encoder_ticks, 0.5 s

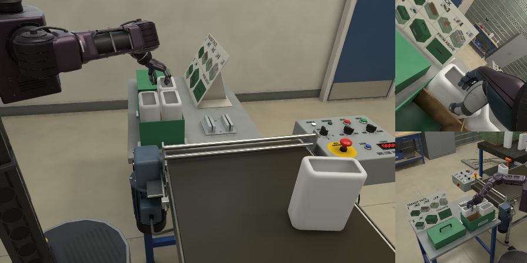R joints 90 -6 -112 76 56 -81 112, 541 114 102, 4 -2 -100, 94 -33 4, 40, tips 13 13 104, 18 65 105, 4 66 105, -10 65 103, -23 68 92. Torso joints 718. Base. Camera -29 -946 621, 50 68 -54, 82 -58 3
3071,1974,775,2917,2684,1132,3321,40,13,13,104,18,65,105,4,66,105,-10,65,103,-23,68,92,718,0,0,2048

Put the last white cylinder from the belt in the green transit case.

3148,1990,797,2938,2782,1129,3282,41,13,12,105,18,66,105,4,66,105,-10,66,102,-23,68,92,717,0,0,2048
